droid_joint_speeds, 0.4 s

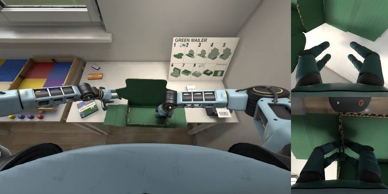R joints 59 39 -103 110 -127 69 170, 336 -112 813, 1 1 -100, -2 100 1, 0, tips 18 1 127, 19 14 128, -19 7 125, -19 -7 125. L joints 68 61 -111 104 -117 24 157, 449 198 839, 32 -40 -86, -13 88 -46, 48, tips 19 32 131, 19 -31 131, -19 -31 131, -19 31 130. Torso joints 792. Base. Head 0 62. Camera 117 0 1473, 47 0 -88, 0 -100 0

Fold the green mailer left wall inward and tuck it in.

[0.00, 0.00, 0.00, 0.00, 0.00, 0.00, 0.00, 1.00, 0.000, 0.000, 0.000, 0.000, 0.000, 0.000, 0.000, 0.000, 0.000, 0.000, 0.000, 0.000, -0.16, -0.06, 0.06, -0.07, -0.20, -0.05, 0.13, 0.53, 0.000, 0.000, 0.000, 0.000, 0.000, 0.000, 0.000, 0.000, 0.000, 0.000, 0.000, 0.000, 0.000, 0.000, 0.000, 0.000, 0.00, 0.00]
